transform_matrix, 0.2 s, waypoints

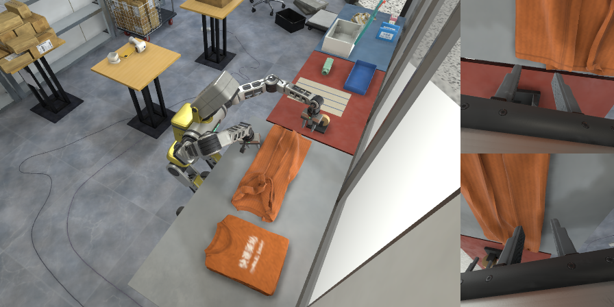R 320 49 162, 17 34 -93, -94 -23 -26, 41. L 551 353 125, -1 1 -100, -99 15 1, 48. Base. Camera 622 -901 1391, -26 55 -80, 90 43 1
right matrix: 0.303 -0.938 0.167 0.320 -0.911 -0.233 0.341 0.049 -0.281 -0.255 -0.925 0.162; gripper: 0.041
left matrix: -0.153 -0.988 -0.007 0.551 -0.988 0.153 0.007 0.353 -0.006 0.008 -1.000 0.125; gripper: 0.048
base: 0.000 0.000 0.000

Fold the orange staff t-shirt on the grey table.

right matrix: 0.357 -0.912 0.200 0.310 -0.892 -0.269 0.364 0.061 -0.278 -0.308 -0.910 0.162; gripper: 0.044
left matrix: -0.170 -0.985 0.036 0.557 -0.985 0.170 -0.003 0.350 -0.003 -0.036 -0.999 0.125
